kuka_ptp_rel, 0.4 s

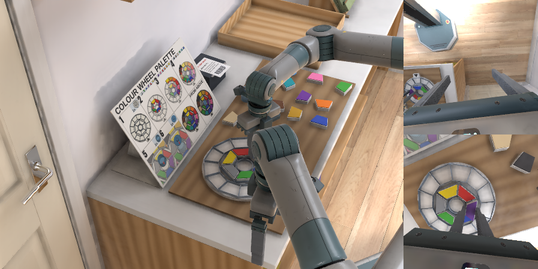R joints 75 21 -79 100 -103 97 111, 577 -42 65, 0 0 -100, -55 -83 0, 28. L joints 117 78 -85 122 -68 113 -132, 404 447 334, 0 0 -100, 0 100 0, 128. Torso joints 658. Base. Camera 236 1160 1302, 29 -67 -68, -93 -38 -3

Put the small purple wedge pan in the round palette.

R: PTP_REL {A1 -0.19, A2 0.09, A3 -0.54, A4 0.03, A5 -0.25, A6 -0.57, A7 0.04}
R: GRIP(19.4)
